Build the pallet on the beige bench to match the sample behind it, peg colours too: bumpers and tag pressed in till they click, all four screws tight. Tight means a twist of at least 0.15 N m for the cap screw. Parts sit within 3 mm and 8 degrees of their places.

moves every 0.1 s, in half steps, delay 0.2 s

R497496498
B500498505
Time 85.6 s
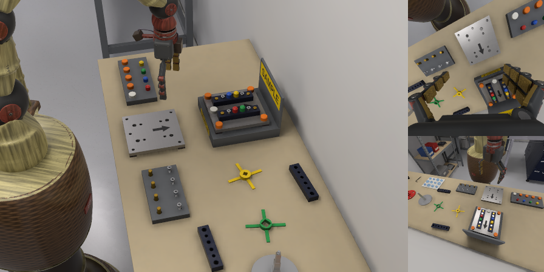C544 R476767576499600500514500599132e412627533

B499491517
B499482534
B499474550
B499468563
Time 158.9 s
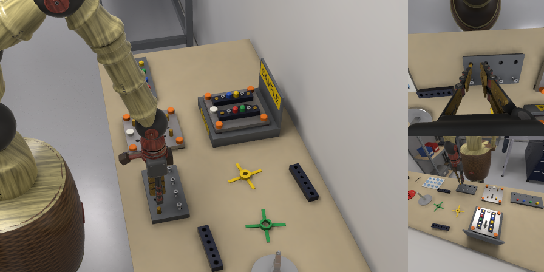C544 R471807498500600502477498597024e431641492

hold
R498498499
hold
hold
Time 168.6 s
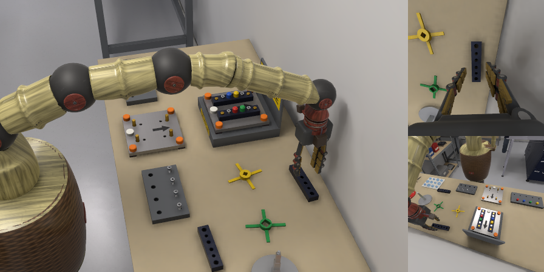C544 R580808526500600499594501534052e482702507

R498498499
hold
hold
hold
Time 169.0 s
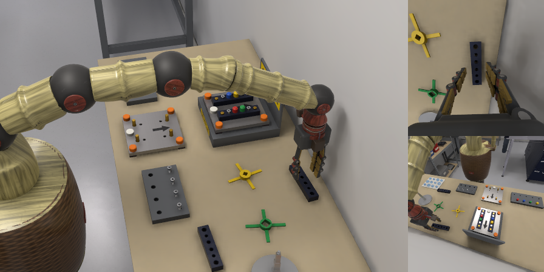C544 R579810527500600500595500532052e482703507

hold
R496494500
hold
hold
R495496497
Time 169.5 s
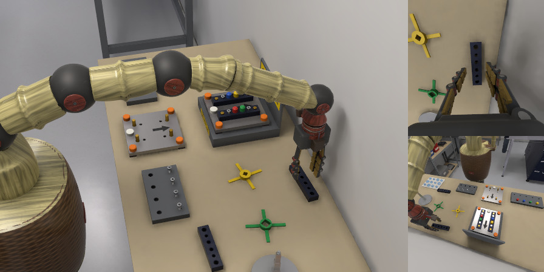C544 R579810527500600500595500532052e482703507

hold
R497500498
R498514499
R499530502
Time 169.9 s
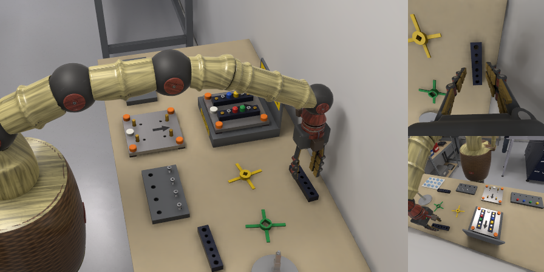C544 R579810527500600500595500532052e482703507

R499536502
R497536501
R497526498
R495516497
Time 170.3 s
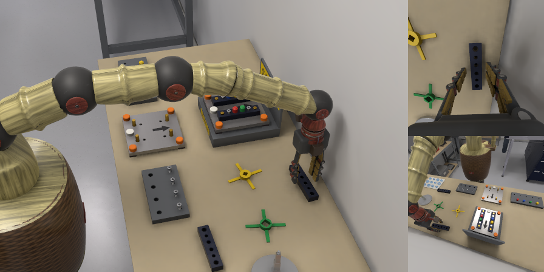C544 R580818527500600500595500532052e483709507

R498504496
hold
hold
R497496498500500500460
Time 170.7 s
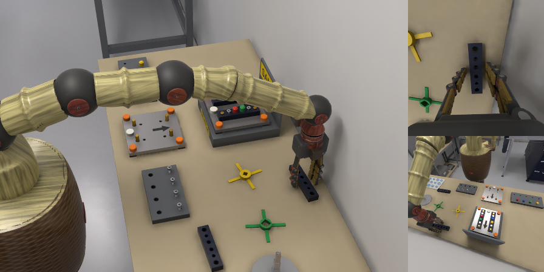C544 R580820527500600500595500532052e483711507

R494496499500500500460
R494496499500500500460
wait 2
R499496497501500498460
R497496498501500498462
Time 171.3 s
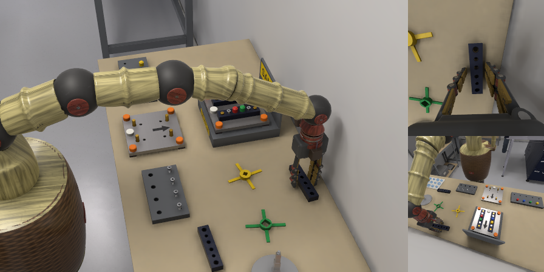C544 R579820527500600500595500532042e483710508

hold
R497496498
hold
R497494498
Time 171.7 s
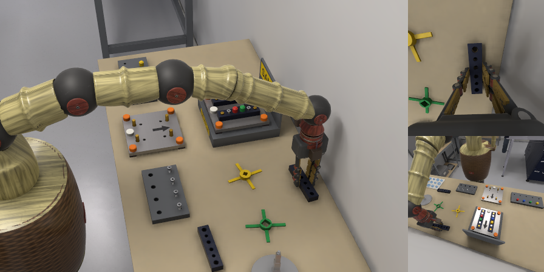C544 R579820527500600500595500532032e483710507

R497478498
R497456498
R498432499500494500500
R495420497500488500500
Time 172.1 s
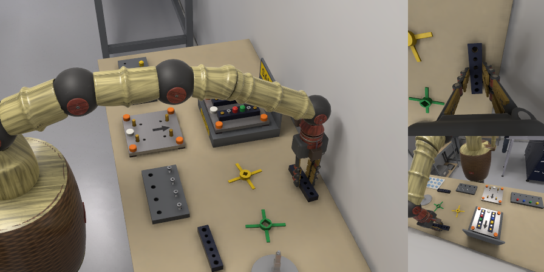C544 R579819527500600500595500532032e483707507

R494404499500480500500
R487388502500476500500
R466390515499472502500
R443404527499472502500
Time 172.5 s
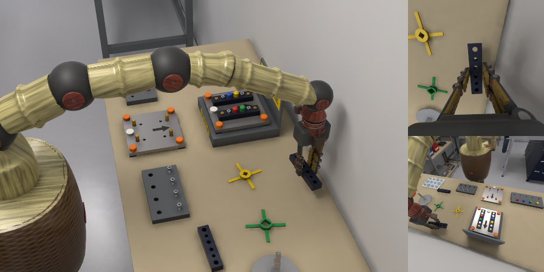C544 R579802527501600500591499542032e480694507

R419436541499470502500
R402462549499470502500
R393486553499470502500
R394492554501472503500
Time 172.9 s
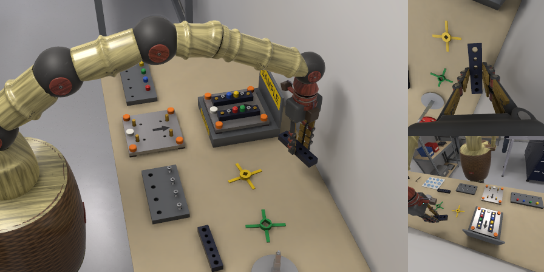C544 R567786534501600500580499560032e469674510

R394496554501472503500
R393496553501472503500
R393496553502472501500
R394494552502472501500
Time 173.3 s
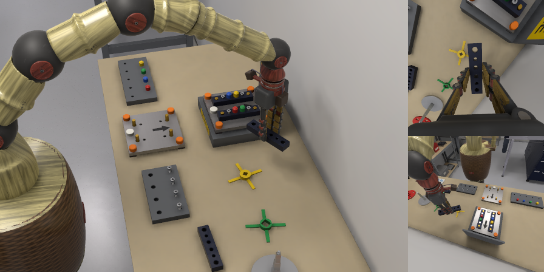C544 R545785546501600500567500575032e457661515

R394494552499470502500
R393494553499470502500
R394496554501472503500
R395496553501472503500
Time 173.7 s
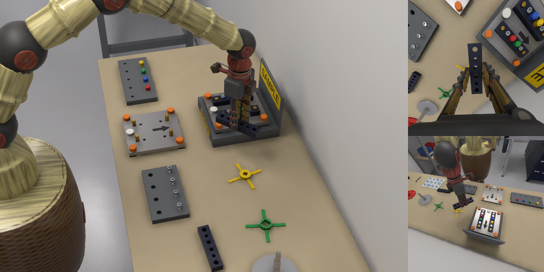C544 R524785557501600500550500587032e445652520

R395496553501472503500
R393496553500470500500
R393494553502470501500
R393494553502472501500
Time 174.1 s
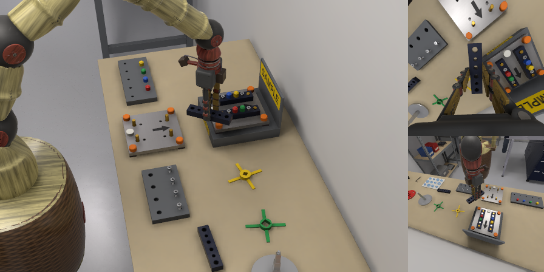C544 R502785568501600500531500595032e433646525

R395494553501472503500
R395498553499472502500
R395504553501470503500
R398516552502470501500
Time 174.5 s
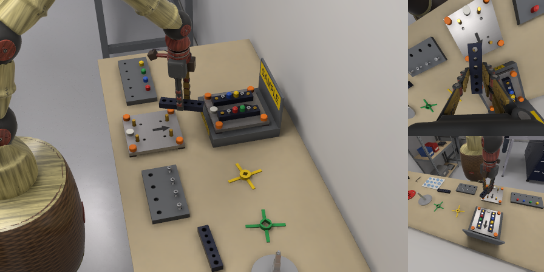C544 R481785580501600500511500599032e422642529

R415544543502472501500
R433572533501472503500
R462582517501476503500
R484570507502482501500
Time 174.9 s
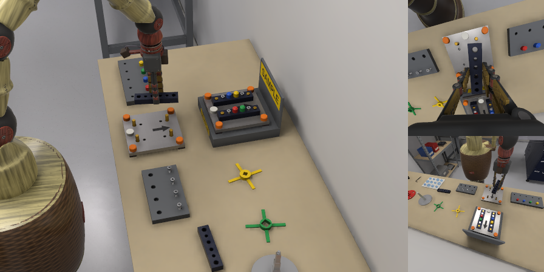C544 R461792590501600500490501600032e417645537

R496548500503488499500
R498528496503492499500
R499510497
hold
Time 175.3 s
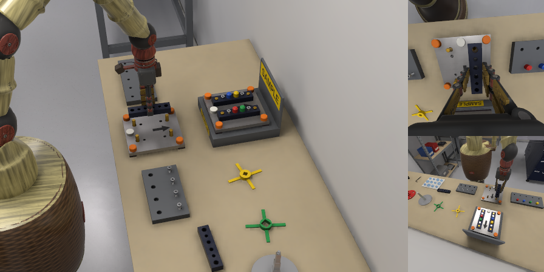C544 R458805592500600500478500598032e420651542

hold
hold
hold
hold
R500496496
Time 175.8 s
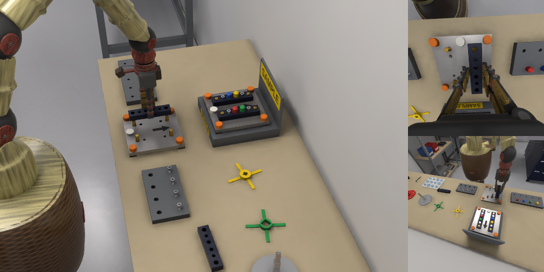C544 R458807592500600500477500597032e420652542

hold
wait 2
R498500496
R498506496
R498510496
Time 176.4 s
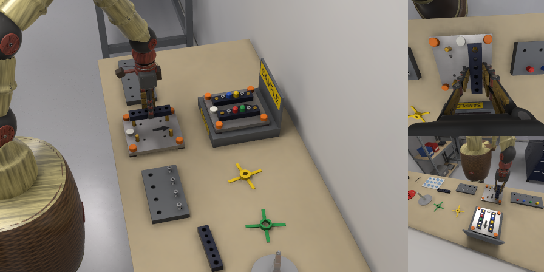C544 R459807591500600501477500597032e420652542

R499510497
R498510499
R498512499
R499514497
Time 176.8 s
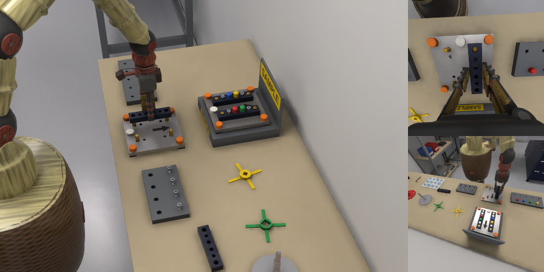C544 R458810591500600500477500597032e421654544

R499516497
R499514497
R497512498
R498506496
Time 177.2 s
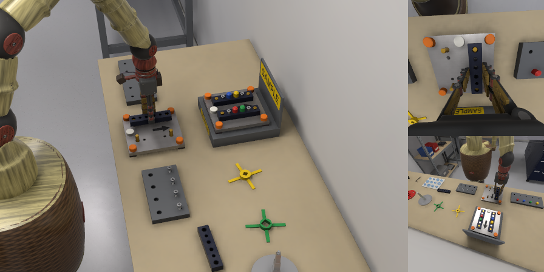C544 R458814591500600500477500597032e423656545

hold
hold
R499500497500498500510
hold
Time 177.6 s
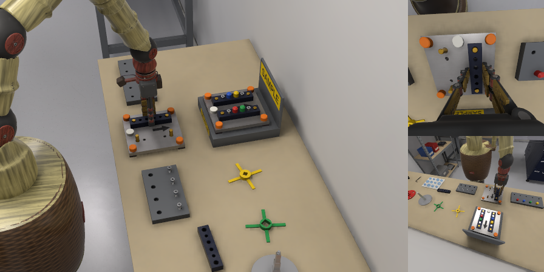C544 R458815591500600500477500597032e423657546

R498500499500500500500
hold
hold
hold
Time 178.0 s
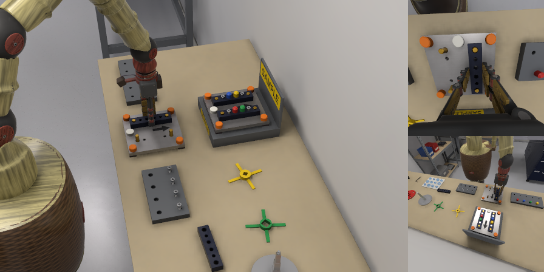C544 R458815591500600500477500597034e423658546

R498494496
R498494496
R499486497
R499470497
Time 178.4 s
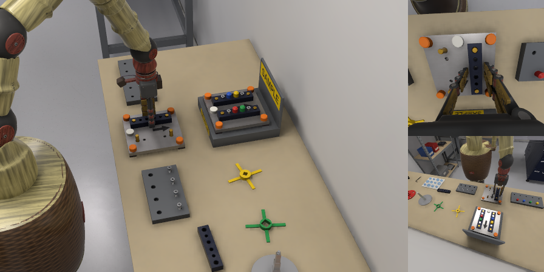C544 R458815591500600500477500597042e423657546

R499450497500502500510
R498436496500508500500
R501418494500516500500
R504400486500524500500
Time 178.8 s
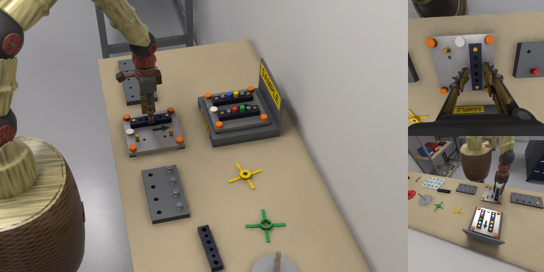C544 R458807591500600501479500598042e420652542

R513400466500528500500
R522414439500530500500
R532442412499530502500
R539468398499530502500
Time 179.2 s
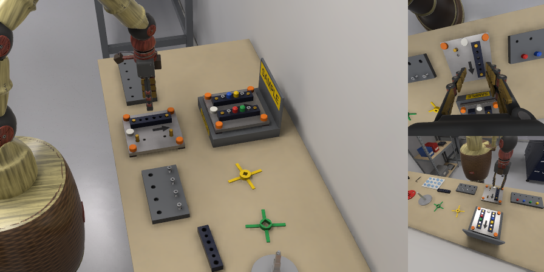C544 R461789585501600501497499600052e415640531

R543488391497530501500
R543496391497530501500
R541498390498530499500
R542498388498530499500
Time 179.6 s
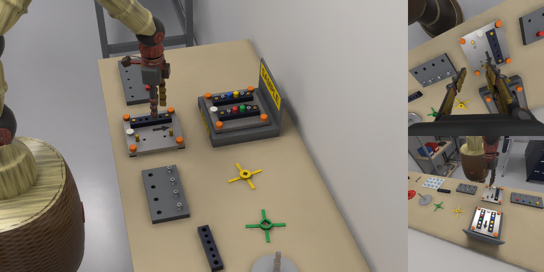C544 R469785564500600501518499598052e416636519

R542498388498530499500
R542498388498530499500
R542498388498530499500
R542498388497530498500
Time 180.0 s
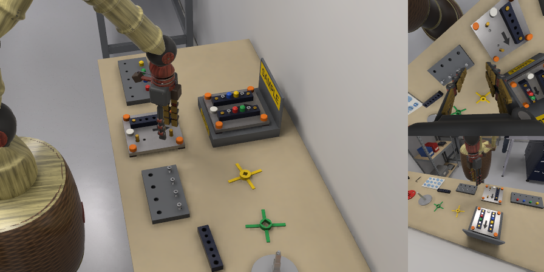C544 R478785542500600501539499592052e419634509

R542498388496530500500
R542498388497530501500
R544498389498530499500
R542498388498530499500
